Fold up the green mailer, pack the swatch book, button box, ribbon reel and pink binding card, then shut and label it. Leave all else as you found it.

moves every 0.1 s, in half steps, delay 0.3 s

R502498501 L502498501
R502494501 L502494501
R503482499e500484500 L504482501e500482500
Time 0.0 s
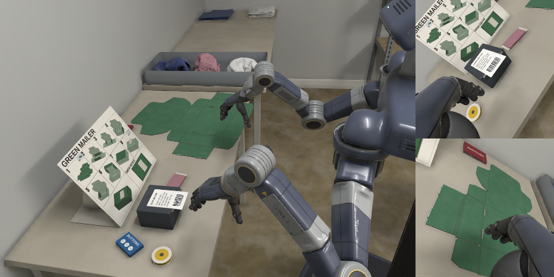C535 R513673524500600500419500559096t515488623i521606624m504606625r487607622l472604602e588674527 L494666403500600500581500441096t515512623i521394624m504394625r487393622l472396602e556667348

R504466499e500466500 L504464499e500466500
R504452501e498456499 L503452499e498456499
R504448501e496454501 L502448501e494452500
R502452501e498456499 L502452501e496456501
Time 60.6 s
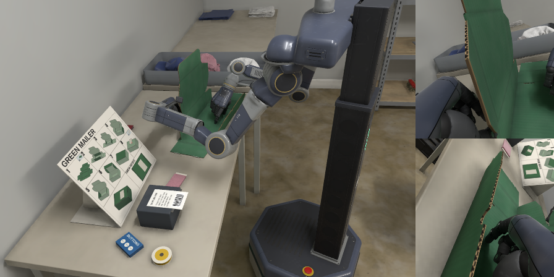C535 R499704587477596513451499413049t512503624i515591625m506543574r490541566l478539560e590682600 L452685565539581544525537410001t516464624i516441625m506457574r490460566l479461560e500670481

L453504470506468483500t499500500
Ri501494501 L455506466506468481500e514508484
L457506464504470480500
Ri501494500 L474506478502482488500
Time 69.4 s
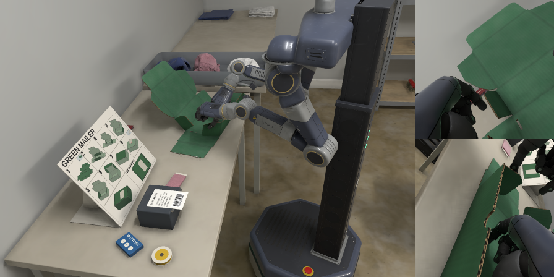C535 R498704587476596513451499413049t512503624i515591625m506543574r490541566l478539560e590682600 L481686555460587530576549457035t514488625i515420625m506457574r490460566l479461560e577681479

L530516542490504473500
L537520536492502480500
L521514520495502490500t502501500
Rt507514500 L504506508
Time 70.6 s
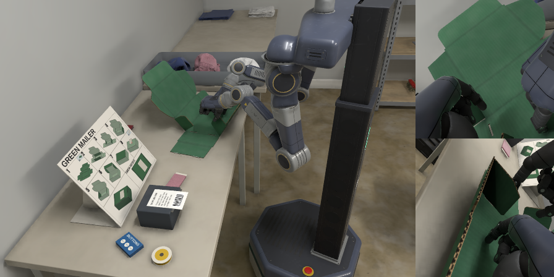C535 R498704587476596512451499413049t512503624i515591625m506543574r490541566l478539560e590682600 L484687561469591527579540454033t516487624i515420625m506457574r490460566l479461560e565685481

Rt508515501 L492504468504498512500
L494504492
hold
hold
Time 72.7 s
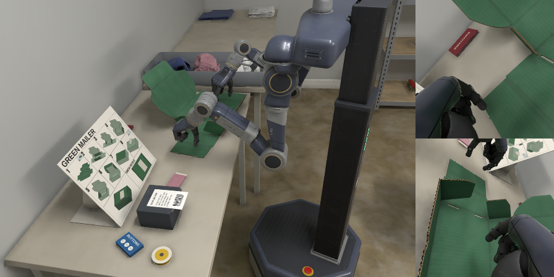C535 R503680589491599512418500442055t515499624i515594626m506543574r490541566l478539560e584680604 L464694520507600499584494447033t515487624i515420625m506457574r490460566l479461560e540687487

R515498505496534494500 L501510498
R516498503496534494500
R518498504494534494500
R515498505494534494500
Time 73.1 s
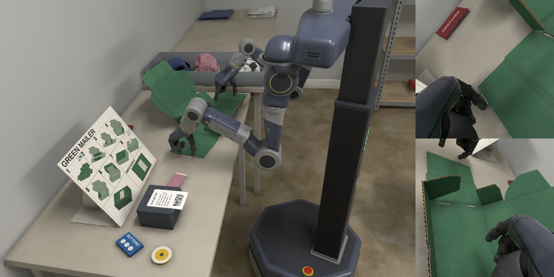C535 R506679590498600509407501463055t515499624i515594626m506543574r490541566l478539560e586681601 L462700518511599496584488446033t515487624i515420625m506457574r490460566l479461560e540687487

R515496505496534494500
R517496506496534494500
R517498506496532494500
R515504507496530494500e504500499
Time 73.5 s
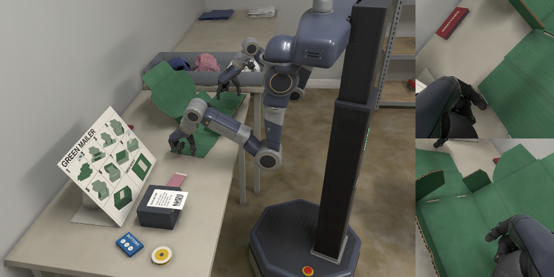C535 R510679591505600504400505492055t515499624i515594626m506543574r490541566l478539560e586682599 L462701518511599496584488446033t515487624i515420625m506457574r490460566l479461560e540687487

R513516504496526494500e511504493
R510540501497516497500e530514474
R504564499
R500574500
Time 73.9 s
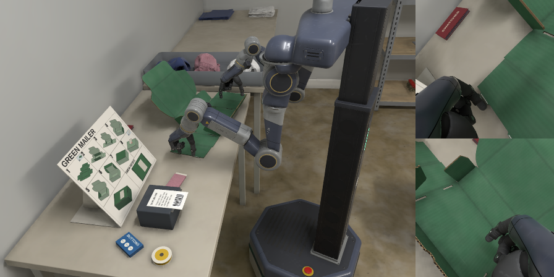C535 R514680593510600498402510515055t515499624i515594626m506543574r490541566l478539560e587682598 L462701518511599496584488446033t515487624i515420625m506457574r490460566l479461560e540687487

R499576502502500501500
R496568505501502498500
R495558503
R492546504501500498500
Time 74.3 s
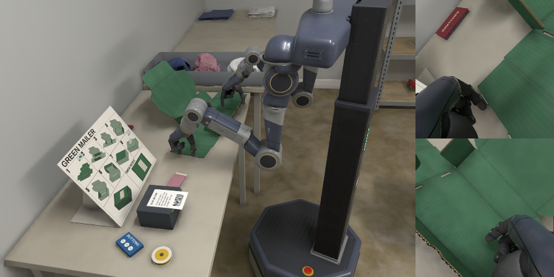C535 R514696593510599498402510517055t515499624i515594626m506543574r490541566l478539560e597686587 L462701518511599496584488446033t515487624i515420625m506457574r490460566l479461560e540687487

R494536504499500496500
R499538502
Ri501505499
R503536503t500502501i501506499
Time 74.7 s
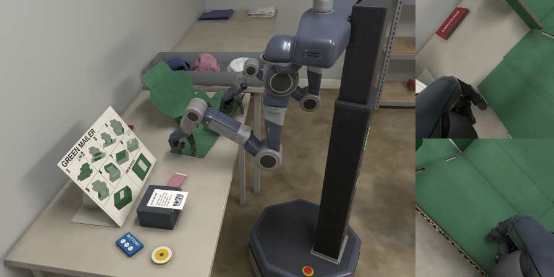C535 R512703593509600498402510517055t515497624i515592626m506543574r490541566l478539560e600687584 L462700517511599496584489446033t515487624i515420625m506457574r490460566l479461560e540687487

Ri501507499
Ri501508499
Rt500502500i501510499
Ri501510499 L497500503
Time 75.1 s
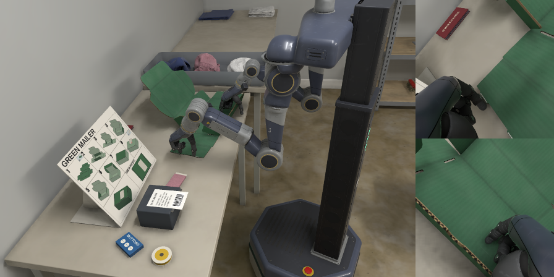C535 R511703593507600498402507518053t515498625i515590626m506543574r490541566l478539560e601687583 L463700517511599496584489446033t515487624i515420625m506457574r490460566l479461560e540687487

Ri501511499 L497498503
Ri500512499
Rt500499500i500513499
Ri500514498
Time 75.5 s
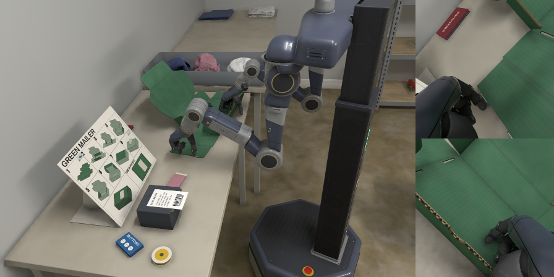C535 R511703594506600498402507518052t515500625i515590625m506543574r490541566l478539560e601687582 L463700517511599496584489446033t515487624i515420625m506457574r490460566l479461560e540687487

Ri500515497
Ri500515497 L496510501498498499500
Ri500516497 L496526499
Ri500517496 L496528499501498498500
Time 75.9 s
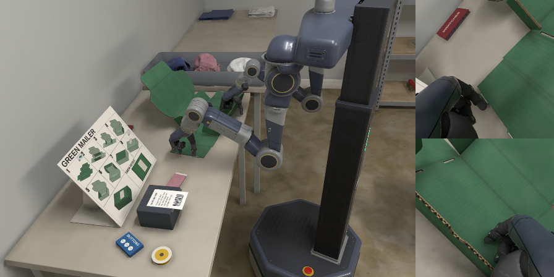C535 R512703593506600498402507518053t515499625i515591626m506543574r490541566l478539560e601687582 L463700517511599496584489447033t515487624i515420625m506457574r490460566l479461560e540687487

L496516499
Ri501512495
Ri501510496
Ri501509496 L499504504
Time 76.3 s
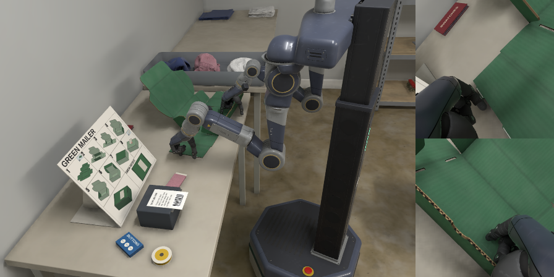C535 R512704594507600498402507518058t515499625i514601625m506543574r490541566l478539560e601687582 L463704517511599496584489448033t515487624i515421625m506457574r490460566l479461560e542687486

Ri501507496 L501504511i499498500
Ri502504496 L503502516
L503500516498500499500
Ri502502495 L502500511
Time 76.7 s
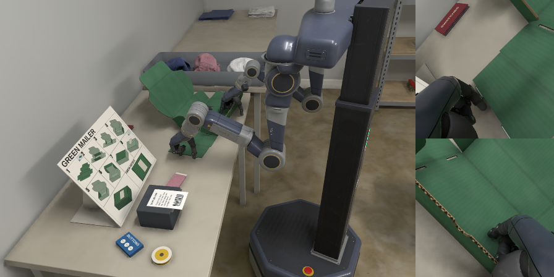C535 R512704594507600498402507518059t515499625i514603624m506543574r490541566l478539560e601687582 L463704518511599496585489448033t515487624i515420625m506457574r490460566l479461560e542687486

Ri502500498 Li501499501
Ri502498501 L501498504508502501500
Ri502497504 L502492501522502503500i502498500
Ri502495505 L504488499530500506500i503498500
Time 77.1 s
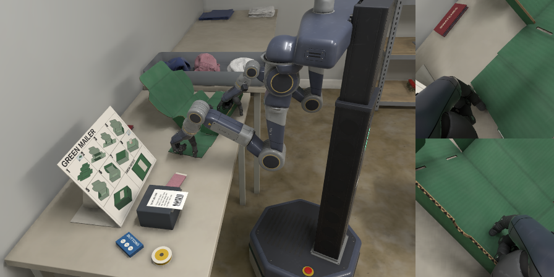C535 R511705594507600498402507518060t515499625i515605619m506543574r490541566l478539560e601687582 L463704519511599496585488449033t515487624i513420625m506457574r490460566l479461560e542687486

Ri501494505 L504488499533498507500
Ri502492504 L504494501533498509500
Ri502491504 L503498503533498509500
Ri502490503 L503500503533496509500
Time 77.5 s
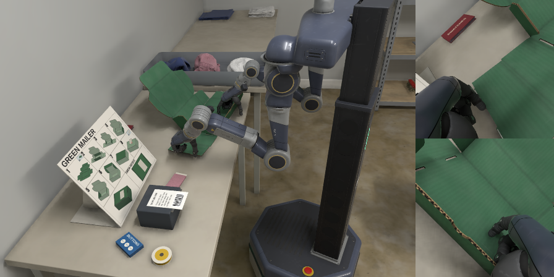C535 R511704594507600499402507518059t515499625i515603623m506543574r490541566l478539560e601687582 L464701518506598518586504449034t515487624i514419625m506457574r490460566l479461560e548687486

Ri502489503 L505500504533496509500i503499500
Ri502487503 L504502506533494509500
Ri502486503 L504504508532492511500
Ri502485503 L504504506525494508500
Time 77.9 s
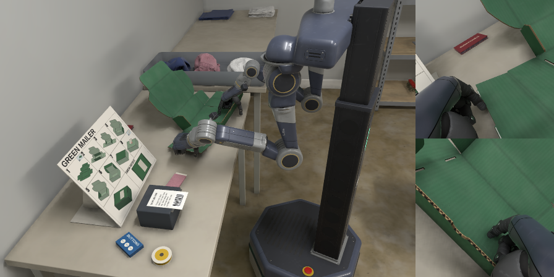C535 R511704594506600499402506518058t515499625i515602624m506543574r490541566l478539560e601687582 L464701518499592539587520455034t515487624i515419625m506457574r490460566l479461560e558686486

Ri502484503 Li502499501
Ri502483502
Ri502482502 Li501501501
Ri502481502
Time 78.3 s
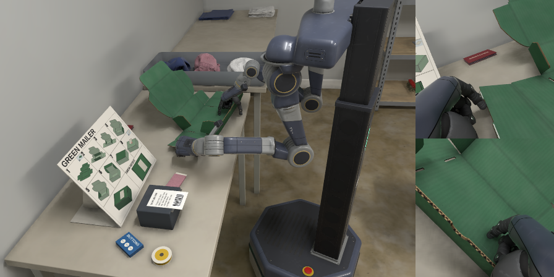C535 R511704594506600499402506518058t515499625i515601625m506543574r490541566l478539560e601687582 L464701518491584554588532464034t515487624i516419625m506457574r490460566l479461560e565685487

Ri502481502 L497500509501496496500i501500500
Ri502480502 L489502509504484487500
Ri502479502 L486498510507478479500
L490488509506480477500i500499500
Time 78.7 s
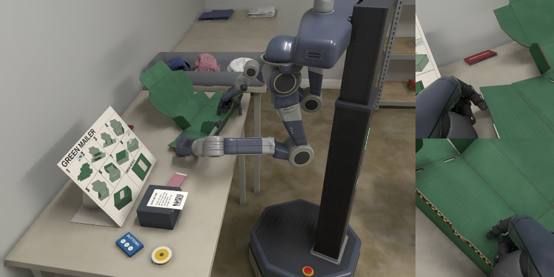C535 R510704594506600499402506518057t515499625i515599624m506543574r490541566l478539560e601687582 L464701519492584554590530468033t515487624i516421626m506457574r490460566l479461560e565685487

Ri502478502 L496474513503492473500i499500499
Ri502477502 L497458520502506469500
Ri502476502 L501452528498514468500i499500500
Ri502475502 L507452536495522471500
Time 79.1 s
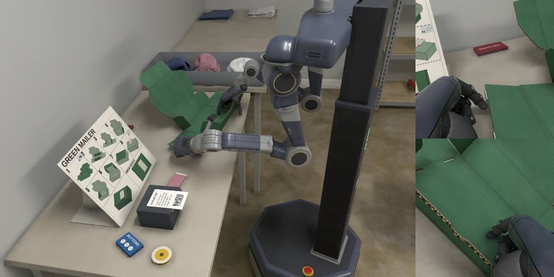C535 R510704594506600499402506518057t515499625i515599624m506543574r490541566l478539560e601687582 L462698520500582557596515478034t513488624i516420626m506457574r490460566l479461560e560686486

Ri502475502 L515458530499526483500t502499500
Ri502474502 L521468518506528502500t503499501
Rt500499500i502474502 L525476508510528514500
L527478507511528516500t500499500
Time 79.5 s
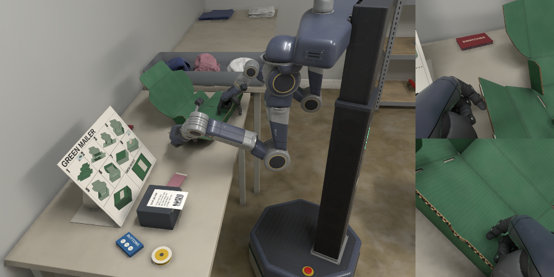C535 R510704594506600499402506518057t515499625i515598625m506543574r490541566l478539560e601687583 L465688527525580554592497461034t515487624i515419626m506457574r490460566l479461560e542687486

Ri502473501 L524480510513526517500t499500500
Ri501482502 L520484511511526518500i500501500
R512530496495498477500t500506501i500487502m500500499r500500499l501501499 L518490510508526520500
R507528498495498471500t500512501i500484502m500500497r500500497l501500497 L515492513508526520500
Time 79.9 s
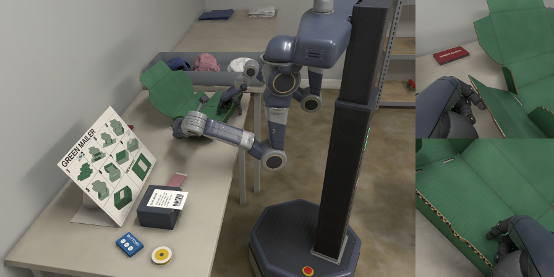C535 R510704594505600499402506518058t515498625i515598625m506543574r490541566l478539560e601687583 L470683528526579556583511446033t516486625i515419626m506457574r490460566l479461560e542687486

R502528501494500466500t500515501i501481502l501500497 L511492516508526520500
R501528503493500464500i502481502m500500497r500500497l501500497 L509494518508526522500
R501528503491500463500t500504500i502484502m500500497r500500497l501500497 L509494518508526522500i501501500
R502530501492500461500t500499499i501488501m500500497 L508494520508526520500
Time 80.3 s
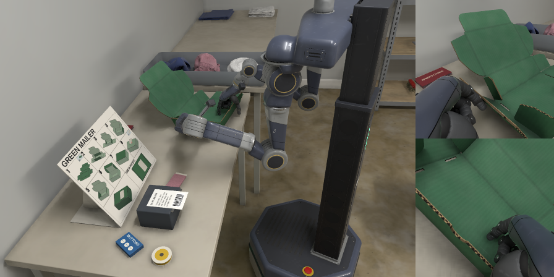C535 R509702594514599498402514517044t515510626i514596625m506543571r491540563l479539557e596686589 L473681531524579556566529430033t515487625i515420625m506457574r490460566l479461560e542687486

R504530501494500462500t500496499i501492500m500500497r499500497l500500498 L506494515508520515500
R506532500494500462500m500500497l500501499
R509532499494500466500i501494500m500501498r499501499
Rt500501500i501494501m500500501r500501501l500501501 L501500503i500499500
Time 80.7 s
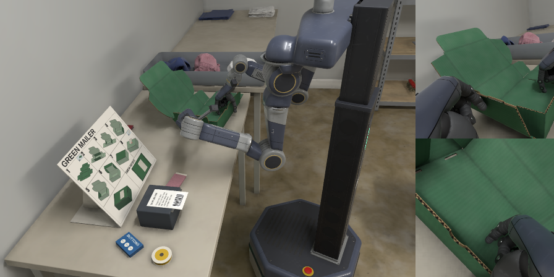C535 R507701595526597495405526516042t515510625i514590625m506544568r490540560l479539554e586682597 L475680534523580556550540423033t515487625i515421625m506457574r490460566l479461560e540687486

Rm500500503r500501502l500500502
Rr500500502l500500502 Li500498500
Ri501497501m500500503r500500502l500500502
Rt499500500r500500502
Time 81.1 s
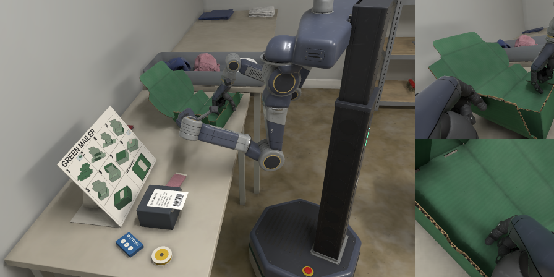C535 R506701595532595494407532516042t516508625i514587624m506544568r490541561l479540555e582680600 L475680534523579556549540423033t515487625i515421625m506457574r490460566l479461560e540687486

Rm500500502r500500502l501499502
Rm500500502 L505500504i500498500
hold
Rr500500501
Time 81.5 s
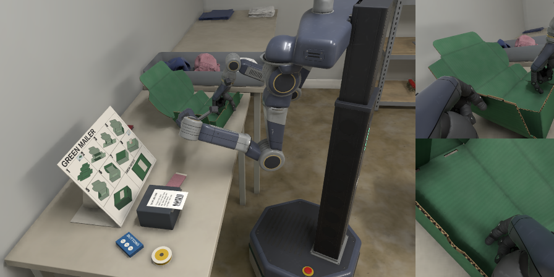C535 R506701595532595494407532516043t515508625i514588624m506544571r490541563l479539557e582680600 L475680534523579556549540423033t515487625i515420625m506457574r490460566l479461560e540687486

Rl500500501
hold
Rm500500501 Li500501500
Lt500502500i500497501m500500504r500500501
Lt500509501i501491501m499499518r500502510l501501504
Lt500518500i502484500m498480540r499492536l501501522
Lt500521498i503479498m498450544r497458553l497480544
